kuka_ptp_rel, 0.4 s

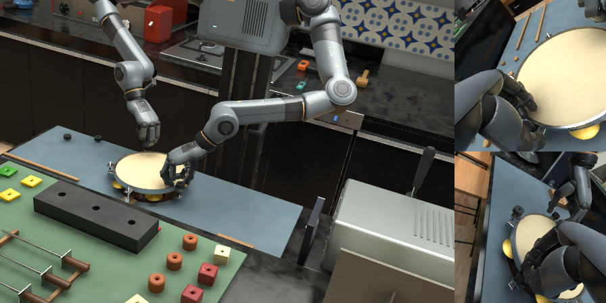R joints 7 77 -58 130 38 -27 8, 364 -176 87, -1 2 -100, 55 83 1, 0, tips 16 47 119, 24 55 123, 6 53 122, -14 43 56. L joints 35 36 -66 99 43 -44 8, 506 -11 76, -2 0 -100, -51 86 1, 31, tips 17 -23 124, 26 -71 124, 6 -70 124, -13 -40 66. Torso joints 939. Base. Camera 1590 372 815, -85 -20 -48, -30 94 14

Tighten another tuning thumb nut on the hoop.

R: PTP_REL {A1 -0.38, A2 1.41, A3 0.58, A4 1.31, A5 0.18, A6 0.22, A7 0.42}
R: GRIP(24.9)
R: SET_thumb({thumb_x -0.6, thumb_y -19.3, thumb_z 2.8})
R: SET_index({index_x 1.2, index_y 12.6, index_z 1.8})
R: SET_middle({middle_x 0.0, middle_y 13.6, middle_z 2.0})
R: SET_ring({ring_x 0.1, ring_y -1.9, ring_z 9.6})
L: PTP_REL {A1 0.08, A2 0.21, A3 0.28, A4 1.20, A5 -0.45, A6 -0.97, A7 0.75}
L: GRIP(39.5)
L: SET_thumb({thumb_x 0.0, thumb_y 4.2, thumb_z 0.0})
L: SET_index({index_x -0.4, index_y -2.9, index_z 0.0})
L: SET_middle({middle_x 0.0, middle_y -6.8, middle_z 0.9})
